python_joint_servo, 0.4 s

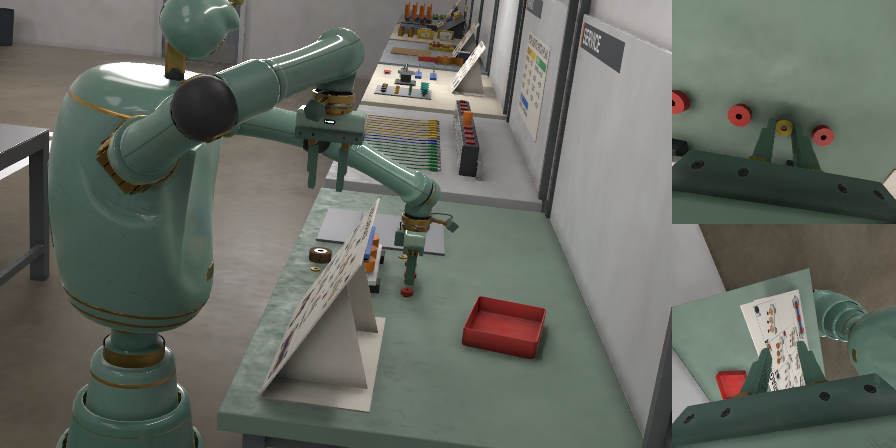R joints 139 52 -103 113 -101 123 -70, 384 -237 378, 0 0 -100, -100 4 0, 36. L joints 82 41 -94 69 110 -87 -126, 561 319 26, 0 0 -100, -1 -100 0, 23. Torso joints 346. Base. Camera 490 -1731 769, -5 95 -30, 99 8 9
right.servo_j([2.428, 0.910, -1.804, 1.975, -1.762, 2.146, -1.222])
right.gripper.move(0.036)
left.servo_j([1.426, 0.723, -1.637, 1.207, 1.914, -1.524, -2.204])
left.gripper.move(0.023)
torso.move(0.346)
base.move(0.000, 0.000, 0.000)

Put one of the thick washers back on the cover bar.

right.servo_j([2.429, 0.910, -1.804, 1.976, -1.762, 2.146, -1.221])
left.servo_j([1.608, 0.862, -1.675, 1.510, 2.044, -1.687, -1.990])
left.gripper.move(0.012)
